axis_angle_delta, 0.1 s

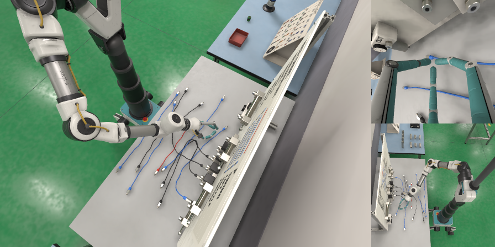R 626 21 60, 55 56 -62, -43 -44 -79, 11, tips 0 -12 198, 10 6 198, -10 6 198. Base. Camera 709 -396 1038, -22 33 -92, 81 59 2

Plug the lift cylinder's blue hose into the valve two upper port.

position: 1.9 2.4 -2.8; rotation: -0.02 -0.01 1.00 4.9; gripper: 0.8; thumb: 0.0 0.0 0.0; index: 0.0 0.0 0.1; middle: 0.1 0.0 0.0
base: 0.0 0.0 0.0
